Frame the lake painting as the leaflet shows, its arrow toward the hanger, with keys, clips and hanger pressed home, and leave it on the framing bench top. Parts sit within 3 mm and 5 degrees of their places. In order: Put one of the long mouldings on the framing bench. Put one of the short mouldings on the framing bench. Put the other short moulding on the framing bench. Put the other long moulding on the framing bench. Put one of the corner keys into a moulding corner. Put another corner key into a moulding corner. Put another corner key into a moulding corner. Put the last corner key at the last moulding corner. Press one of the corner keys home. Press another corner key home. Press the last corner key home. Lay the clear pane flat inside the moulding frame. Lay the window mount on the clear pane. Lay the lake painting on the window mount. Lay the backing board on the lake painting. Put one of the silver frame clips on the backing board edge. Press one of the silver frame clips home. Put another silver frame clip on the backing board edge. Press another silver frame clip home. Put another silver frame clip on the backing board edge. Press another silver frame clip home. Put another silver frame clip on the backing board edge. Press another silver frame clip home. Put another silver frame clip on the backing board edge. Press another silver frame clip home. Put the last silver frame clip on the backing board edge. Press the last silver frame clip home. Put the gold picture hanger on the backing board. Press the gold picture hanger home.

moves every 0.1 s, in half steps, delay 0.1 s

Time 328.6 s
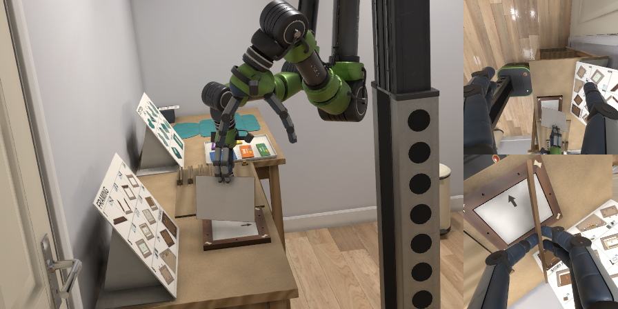C516 R480634653489593466472465411000t500490645i512506647m488507646e547575714 L504578544498600499400498507126t500575645i512426647m488426647e559575602

R502498501512464498500
R502498501513464499500
R502498501513464499500
R504498502513464501500
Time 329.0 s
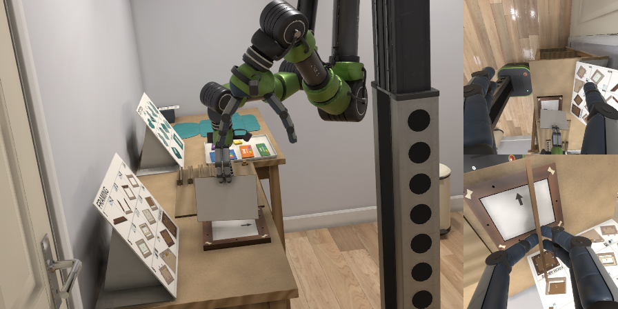C516 R480634653497596471491471405000t500490645i512506646m488507646e545574712 L504578544498600499400498507126t500575645i512426647m488426647e559575602

R504498502513464501500
R504500502514464502500
R502500501514464504500
R503500499514464504500
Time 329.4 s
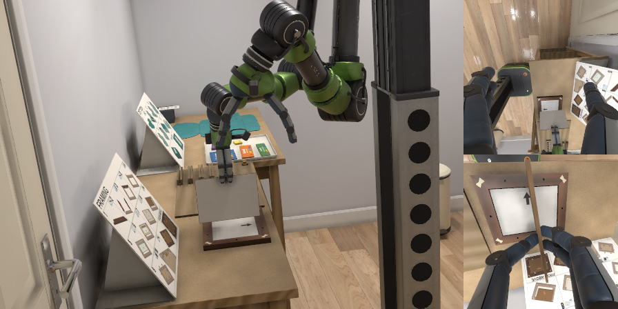C516 R481634653502598480514480403000t500490645i512506646m488507646e544574709 L504578544498600499400498507126t500575645i512426647m488426647e559575602

R504500500514464504500
R506500502515464506500
R506500502515464506500
R504500502515464506500
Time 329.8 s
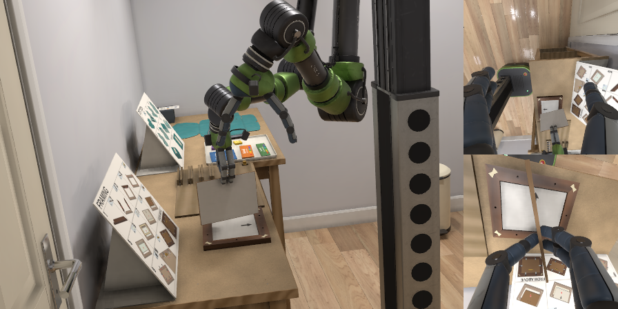C516 R481634653503599487532487406000t500490645i512506646m488507646e544573708 L504578544498600499400498507126t500575645i512426647m488426647e559575602

R504500500512466507500
R504500500512464507500
R506502502511464509500
R506502502511464509500
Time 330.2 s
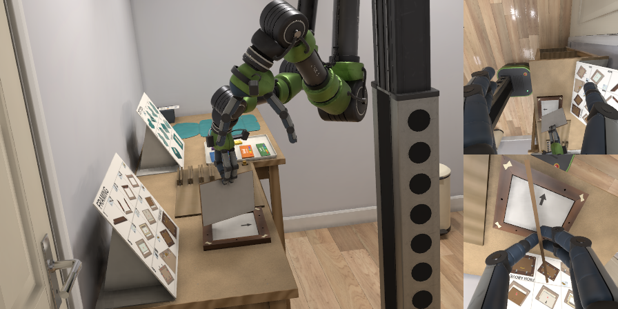C516 R482635653501600495550495414000t500490645i512506646m488507646e545574707 L504578544498600499400498507126t500575645i512426647m488426647e559575602

R506502502511464509500
R504502500510466511500
R506502501510464511500
R506504501510466513500
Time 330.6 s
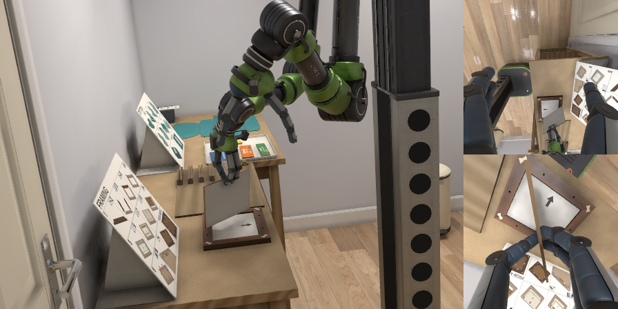C516 R482635653497600502567504426000t500490645i512506646m488507646e548574709 L504578544498600499400498507126t500575645i512426647m488426647e559575602

R506504502510464513500
R504504502510464513500
R504504502510464513500
R504504500508464512500
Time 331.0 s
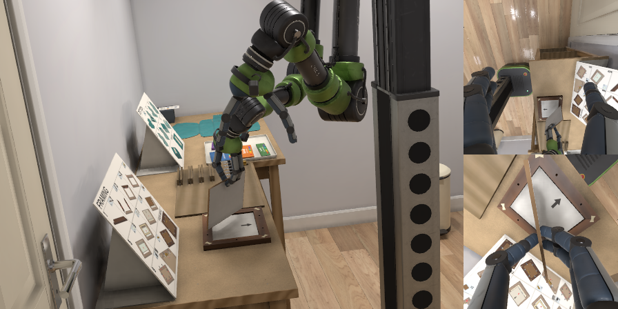C516 R483636653489599506580513441000t500490645i512506646m488507646e551575711 L504578544498600499400498507126t500575645i512426647m488426647e559575602

R506504502508464512500
R506504502506464511500
R506504502503464512500
R505504504503464512500
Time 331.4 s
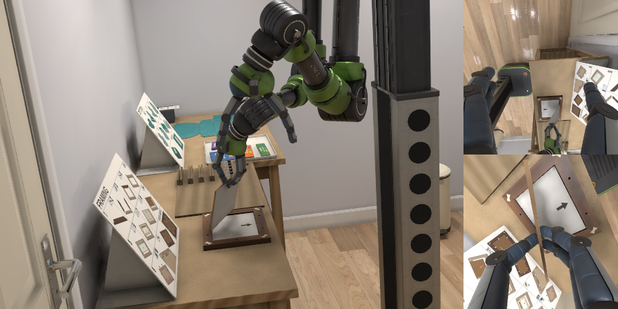C516 R483637653481598508589521460000t500490645i512506646m488507646e554576715 L504578544498600499400498507126t500575645i512426647m488426647e559575602

R505504504502462512500
R505506504502462512500
R506504502502462512500
R505506504502464512500
